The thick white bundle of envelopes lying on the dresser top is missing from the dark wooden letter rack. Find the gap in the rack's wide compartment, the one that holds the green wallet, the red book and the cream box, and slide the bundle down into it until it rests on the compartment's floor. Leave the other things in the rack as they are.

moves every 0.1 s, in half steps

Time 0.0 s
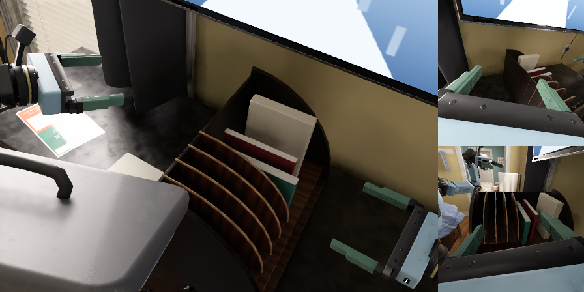C547 R565639343422513561556473578110e580684264 L461617398584522549549507413110e368663382

hold
L503510504496500503500
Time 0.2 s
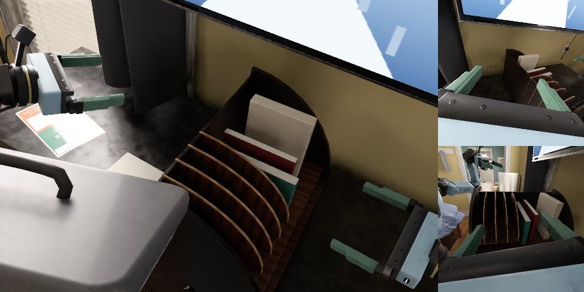C547 R565639343422512561556473578110e580684264 L461617398584522549549507413110e368663382

L509524509493498505500
L517548520484494510500
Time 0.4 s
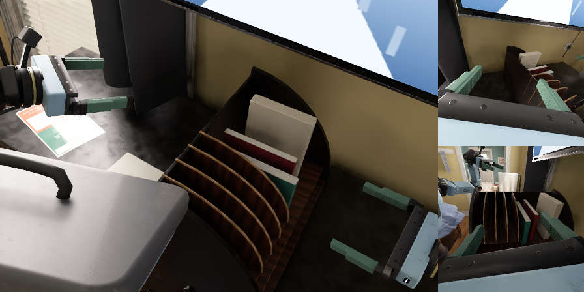C547 R565639343422513561556473578110e580684264 L462621399583526549550505413110e369663382

L524572528475492514500
L527590531470490519500
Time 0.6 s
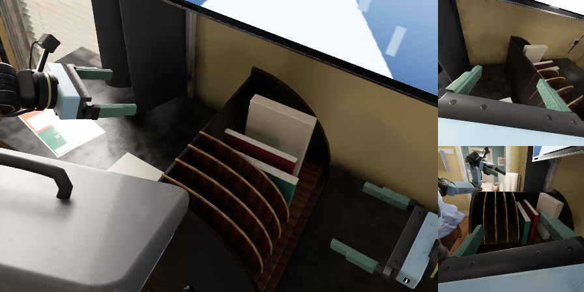C547 R565639343422513561556473578110e580684264 L465630403579536548552499415110e370664383

L527600531470488521500
L526602529471488521500
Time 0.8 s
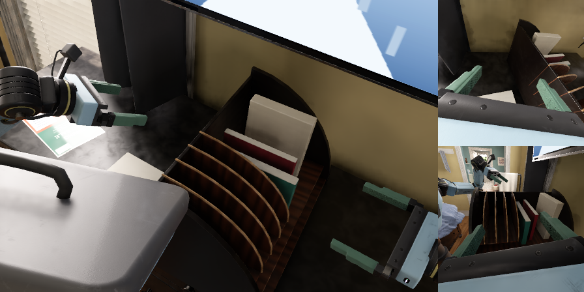C547 R565639343422513561556473578110e580684264 L467639405575546548556495417110e373666384

L522602527471486521500
L518604527472484524500
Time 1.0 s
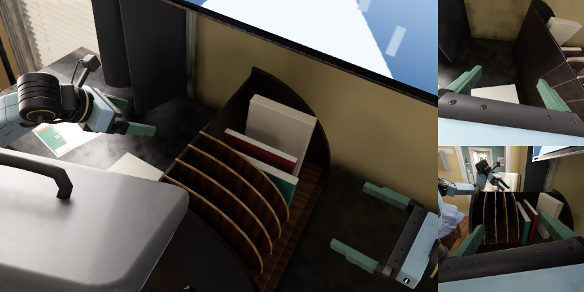C547 R565639343422513561556473578110e580684264 L470653409567560545562490422110e376669385

L517606524474482525500
L513606522476480526500
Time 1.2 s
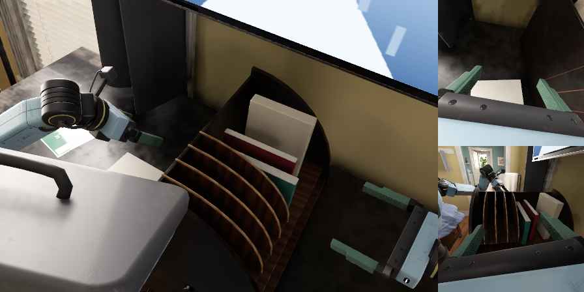C547 R565639343422513561556473578110e580684264 L472665412557570543568489428110e380671386

L510606521477480529500
L506602519478478531500
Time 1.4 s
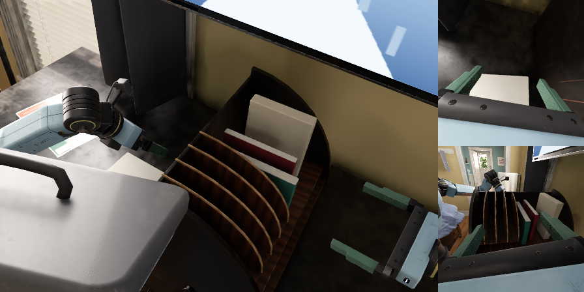C547 R565639343422513561556473578110e580684264 L473677414545580540575491434110e385673386

L504596515479476532500
L502576510486480529500
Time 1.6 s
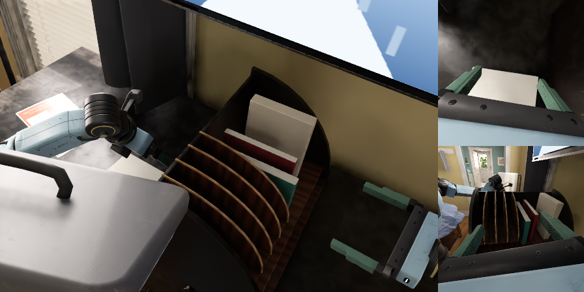C547 R565639343422513561556473578110e580684264 L473685415535586538580494440110e390675387

L500552504490486520500
L499528502495492511500
